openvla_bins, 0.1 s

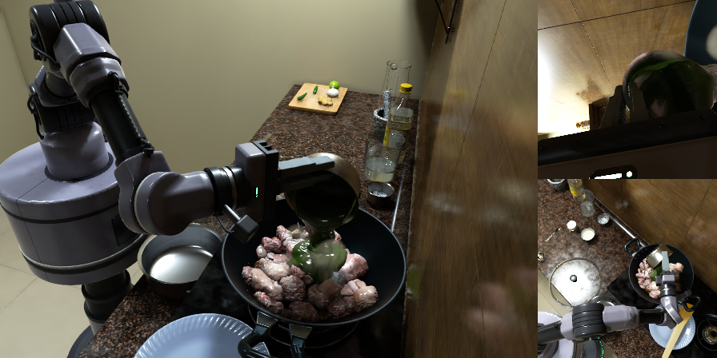R 86 -17 653, 88 -19 43, -5 88 48, 8. Camera 764, 1 -83 -55

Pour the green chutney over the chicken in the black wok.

125 132 123 140 131 123 1
